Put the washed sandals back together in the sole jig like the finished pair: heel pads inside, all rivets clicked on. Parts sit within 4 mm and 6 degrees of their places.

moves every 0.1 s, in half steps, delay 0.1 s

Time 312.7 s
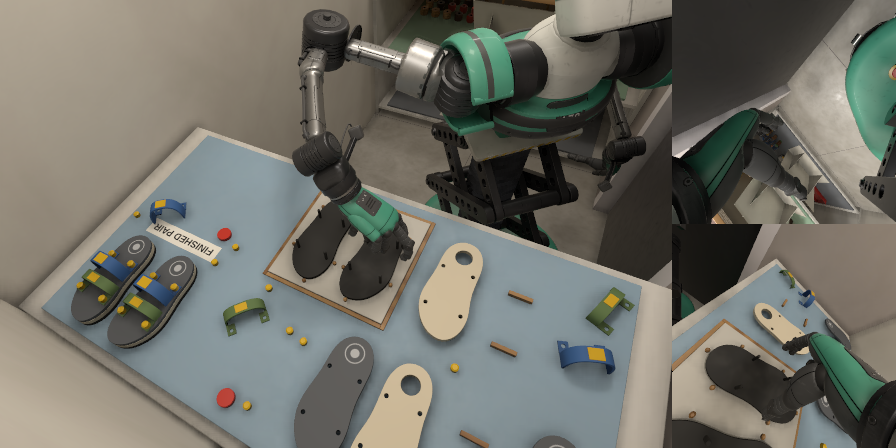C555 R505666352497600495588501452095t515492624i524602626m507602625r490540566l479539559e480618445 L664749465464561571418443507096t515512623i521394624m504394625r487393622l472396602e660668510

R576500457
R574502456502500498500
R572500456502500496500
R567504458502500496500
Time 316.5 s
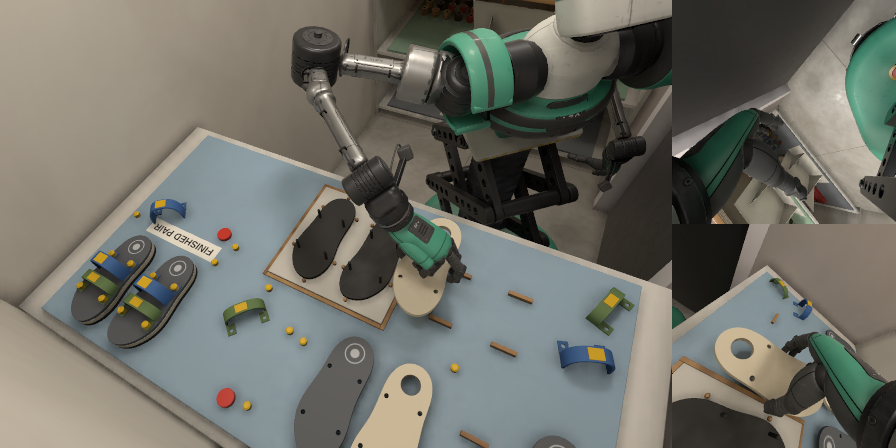C555 R518668344500600499587500451081t516499625i523595625m506596625r490542556l479541551e477616434 L664749465464561571418443507096t515512623i521394624m504394625r487393622l472396602e660669510

R424498547
R426496548
R424498543
R425500541
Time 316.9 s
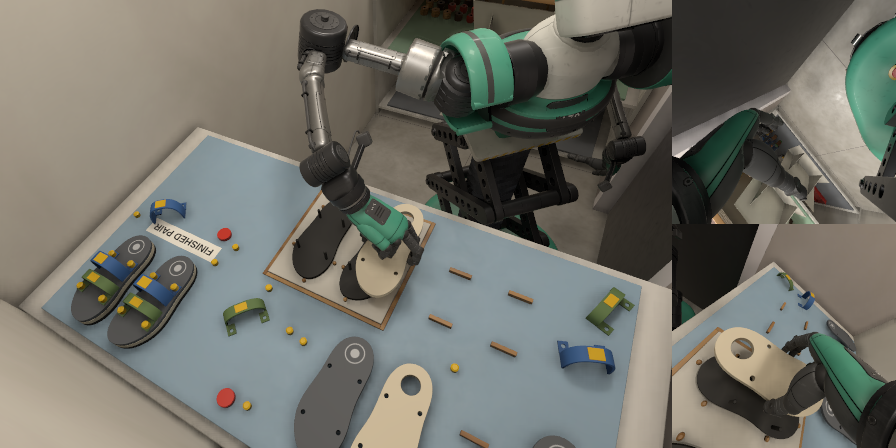C555 R502667353500600499587500451081t516499625i523595625m506596625r490543556l478541551e480616445 L664749465464561571418443507096t515512623i521394624m504394625r487393622l472396602e660669510

R424500543502500502500
R424500543
R428498544
R431498542
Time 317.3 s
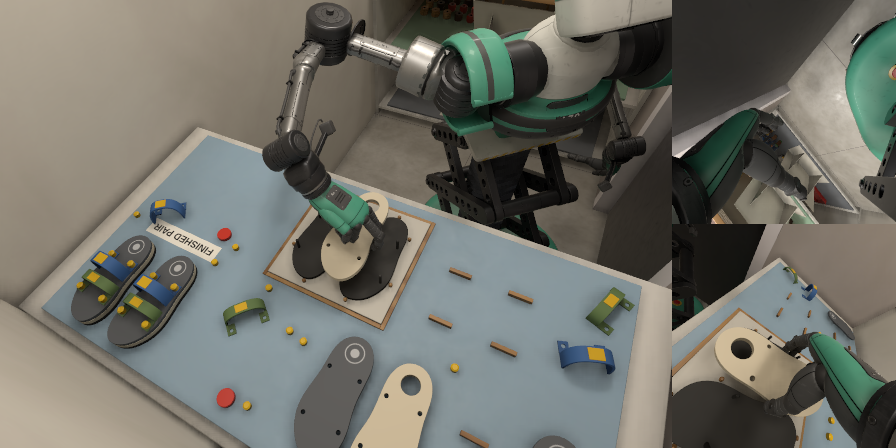C555 R486667363499600499587500451081t516499625i523595625m506596625r490543556l478541551e483617452 L664749465464561571418443507096t515512623i521394624m504394625r487393622l472396602e660669510

R433500540
R442506531
R457514521
R475518509
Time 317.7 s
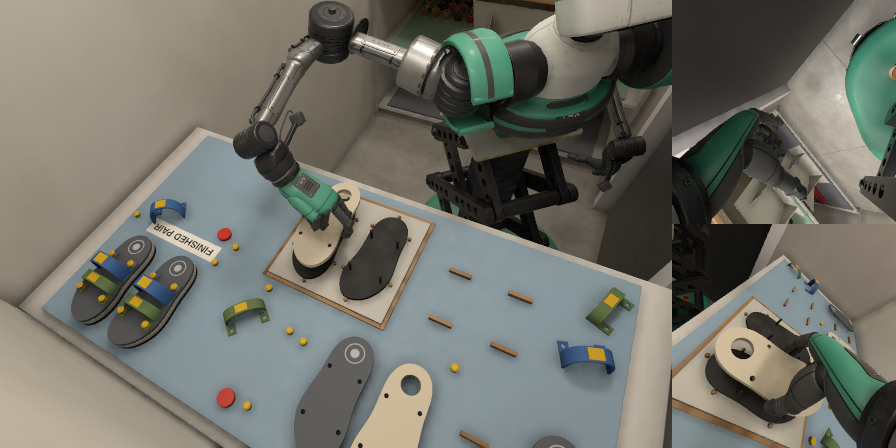C555 R473669370499600499587500451081t516499625i523595625m506596625r490543556l478541551e483618454 L664749465464561571418443507096t515512623i521394624m504394625r487393622l472396602e660669510

R492518501
R498512498
hold
hold
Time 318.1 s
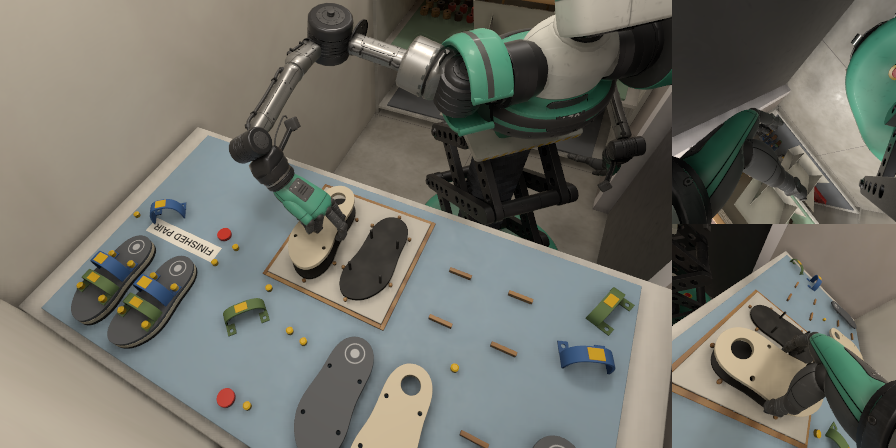C555 R472672370499600500587501451081t516499625i523595625m506596625r490543556l478541551e483619454 L664749465464561571418443507096t515512623i521394624m504394625r487393622l472396602e660669510

hold
R500500500t499523500i500489501
R500504500
R500506500
R502506498
R502508500
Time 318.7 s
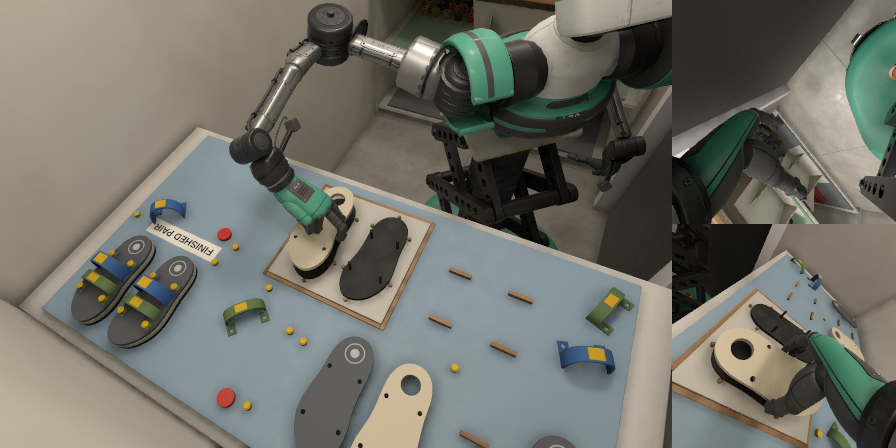C555 R472673370499600500587501451081t514500624i524595625m506597625r490543556l478541551e483619454 L664749465464561571418443507096t515512623i521394624m504394625r487393622l472396602e660669510

R502508500
hold
R502504500500500500500
Rt501523500
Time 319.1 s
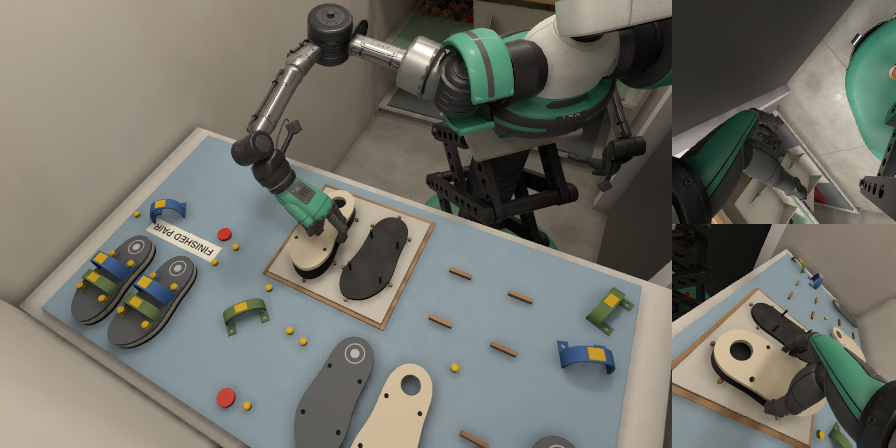C555 R472674370499600500587501451081t514499624i524595626m506596625r490543556l478541551e483619454 L664749465464561571418443507096t515512623i521394624m504394625r487393622l472396602e660669510

hold
hold
R498500500500500500500
hold
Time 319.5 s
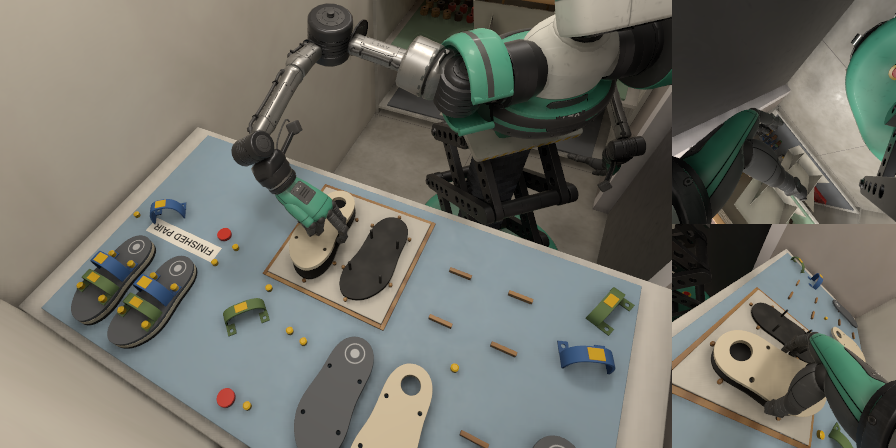C555 R472674370499600499587501451081t515499624i524595626m506596625r490543556l478541551e483619454 L664749465464561571418443507096t515512623i521394624m504394625r487393622l472396602e660669510

R498500500
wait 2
Rt502523500i499489501
R500500502
R498502502
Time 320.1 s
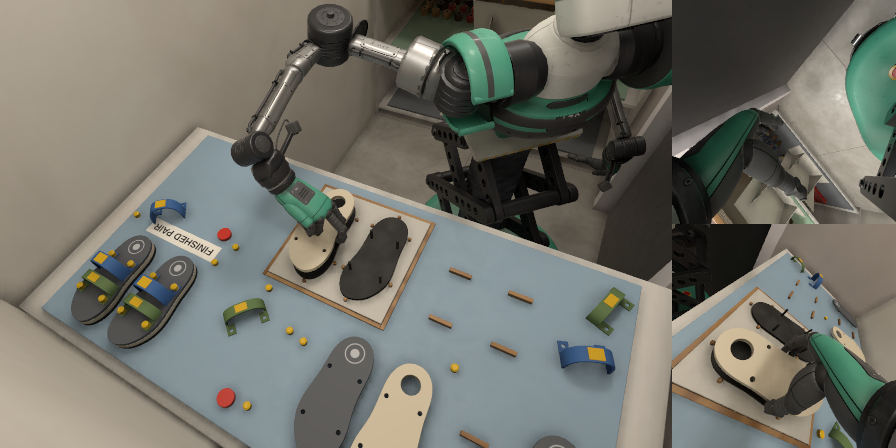C555 R472674370499600500587501451081t515499624i524595626m506596625r490543556l478541551e483619454 L664749465464561571418443507096t515512623i521394624m504394625r487393622l472396602e660669510

R498506502
R498512502
R498514500500502500500
R498516498
